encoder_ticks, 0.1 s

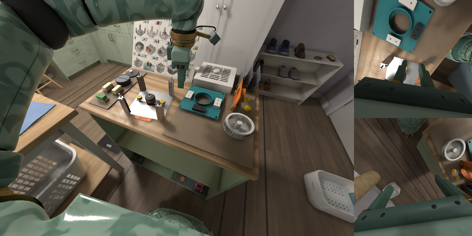R joints 150 67 -107 108 -120 141 -163, 418 -359 1114, 0 0 -100, 50 87 0, 110. L joints 123 22 -98 84 145 -112 12, 545 93 1020, 0 1 -100, -100 -8 0, 32. Torso joints 235. Base. Head 14 51. Camera 185 19 1263, 61 16 -78, 25 -97 0
3753,2816,826,3279,687,3656,197,110,3442,2295,930,3003,3697,775,2188,32,235,0,0,2048,2210,2626

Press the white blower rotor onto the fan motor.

3753,2816,826,3279,688,3656,197,110,3458,2241,910,2985,3704,814,2298,32,235,0,0,2048,2210,2626
